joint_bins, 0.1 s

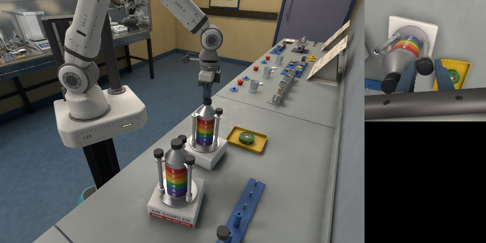R joints -56 21 111 0 47 -166, 329 395 237, 0 0 -100, -66 75 0, 30. Torso joints 556. Base. Camera 895 -47 613, -72 42 -56, 51 86 0

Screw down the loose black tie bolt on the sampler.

128 128 128 128 128 128 69 128 128 128 128
